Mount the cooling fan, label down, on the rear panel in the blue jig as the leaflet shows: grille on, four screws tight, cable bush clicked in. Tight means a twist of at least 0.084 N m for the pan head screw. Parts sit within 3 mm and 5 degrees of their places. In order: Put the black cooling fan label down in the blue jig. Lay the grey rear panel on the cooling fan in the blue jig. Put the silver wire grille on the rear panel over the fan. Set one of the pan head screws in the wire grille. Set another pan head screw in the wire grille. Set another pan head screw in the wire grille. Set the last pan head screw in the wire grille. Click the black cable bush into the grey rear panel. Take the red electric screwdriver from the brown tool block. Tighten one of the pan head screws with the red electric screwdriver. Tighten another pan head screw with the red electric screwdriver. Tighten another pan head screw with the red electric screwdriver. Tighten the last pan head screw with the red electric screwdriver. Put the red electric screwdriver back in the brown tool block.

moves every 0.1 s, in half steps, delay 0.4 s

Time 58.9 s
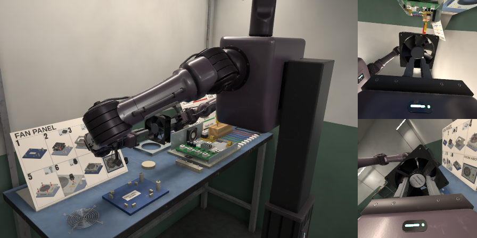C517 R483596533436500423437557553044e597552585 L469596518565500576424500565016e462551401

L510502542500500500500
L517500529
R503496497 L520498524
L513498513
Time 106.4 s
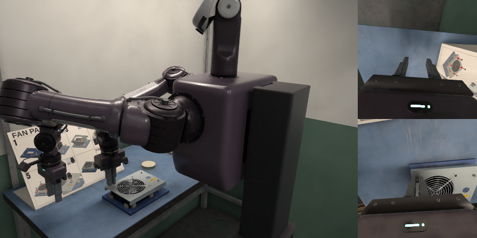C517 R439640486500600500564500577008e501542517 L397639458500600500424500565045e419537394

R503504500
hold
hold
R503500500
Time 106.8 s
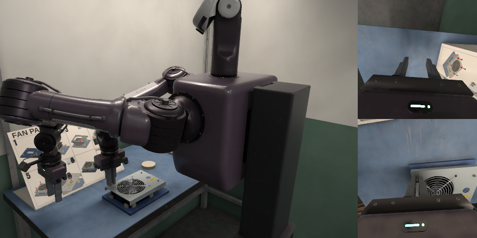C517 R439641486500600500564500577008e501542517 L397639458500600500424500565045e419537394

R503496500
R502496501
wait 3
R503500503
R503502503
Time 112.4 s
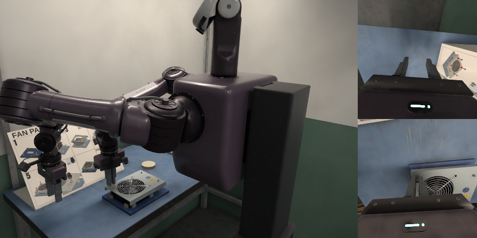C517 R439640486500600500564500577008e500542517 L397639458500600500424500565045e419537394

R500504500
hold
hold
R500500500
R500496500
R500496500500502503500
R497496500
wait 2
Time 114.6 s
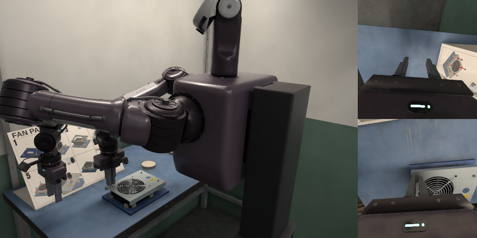C517 R439640486500600500564500577008e500542517 L397639458500600500424500565045e419537395

R501502498
R501504498
R501504498499500502500
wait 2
R501500498
R501496498
hold
R503496500
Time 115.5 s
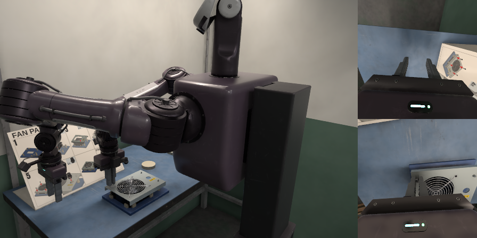C517 R439641486500600500564500577008e500542517 L397639458500600500424500565045e419537394

hold
hold
R503500500
R503502500
R503504500
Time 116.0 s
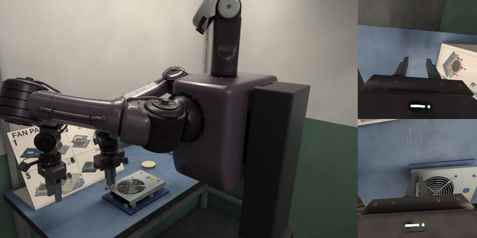C517 R439640486500600500564500577008e501542517 L397639458500600500424500565045e419537394

R503504500
hold
hold
R503500500
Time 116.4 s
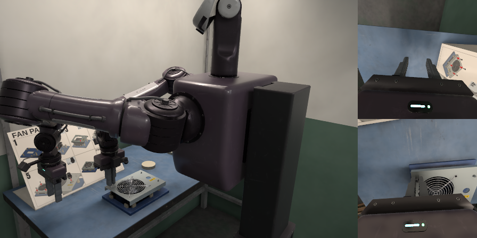C517 R439641486499600500564500577008e501542517 L397639458500600500424500565045e419537394

R503496500
R504496498
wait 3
R503500500
R503502500
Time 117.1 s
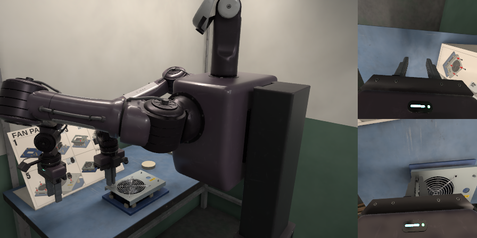C517 R439640486500600500564500577008e501542517 L397639458500600500424500565045e419537394

R503504500
R503504500
hold
R503504500
hold
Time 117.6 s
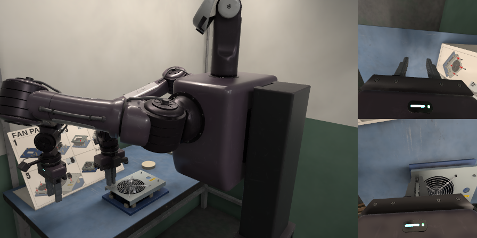C517 R439640486500600500564500577008e501542517 L397639458500600500424500565045e419537394

hold
R503500500
R503496500
hold
R503496503
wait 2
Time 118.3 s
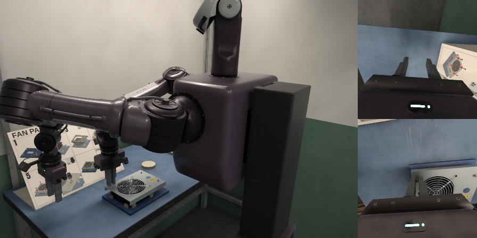C517 R439641486500600500564500577008e501542517 L397639458500600500424500565045e419537394

R503502500
R503504500
R504504501
R504504501
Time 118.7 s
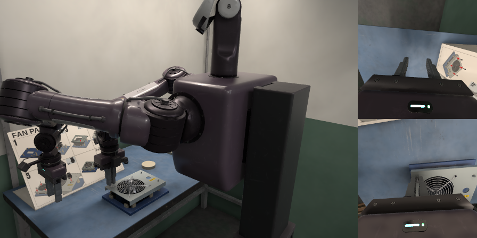C517 R439640486499600500564501577008e501542518 L397639458500600500424500565045e419537394

hold
hold
R504500501500502497500e495494491
R504496501e495496491
R504496501501500498500e495500491
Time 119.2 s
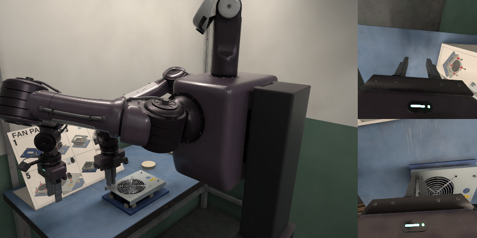C517 R439641486499600500564501577008e501543518 L397639458500600500424500565045e419537394

hold
hold
R504498501
R504500501
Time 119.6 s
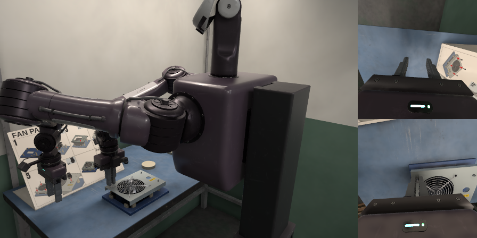C517 R439640486501600499565500576008e500542517 L397639458500600500424500565045e419537395

R502502501
R503504500
R503504500
hold
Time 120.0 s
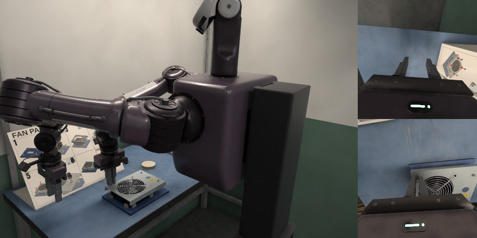C517 R439640486501600500565500576008e500541517 L397639458500600500424500565045e419537394

hold
R504500501
R504496501
hold
R504496498
hold
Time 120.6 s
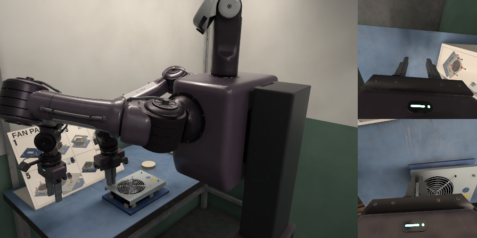C517 R439641486501600500565500576008e500542516 L397639458500600500424500565045e419537395

hold
R504502501
R504504501
R503504500
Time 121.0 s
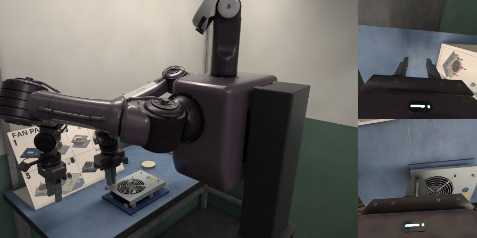C517 R439640486501600500565500576008e500541517 L397639458500600500424500565045e419537394

R503504500
hold
R502498501500500503500
hold
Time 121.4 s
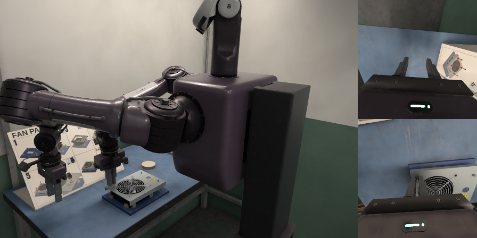C517 R439641486501600500565500576008e500542517 L397639458500600500424500565045e419537394

hold
R502500501
R502502501
hold
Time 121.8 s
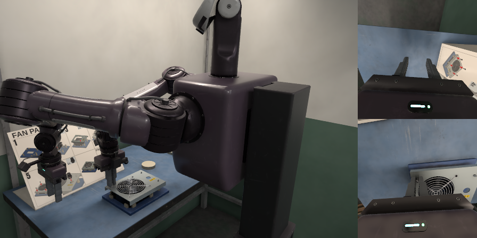C517 R440641486500600500565500576008e501542517 L397639458500600500424500565045e419537394

hold
hold
R502498501500500500514
hold
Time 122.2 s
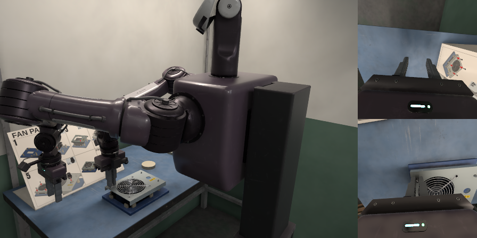C517 R440642486500600500564500576008e501542517 L397639458500600500424500565045e419537394

hold
hold
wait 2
R504494501
R504484501
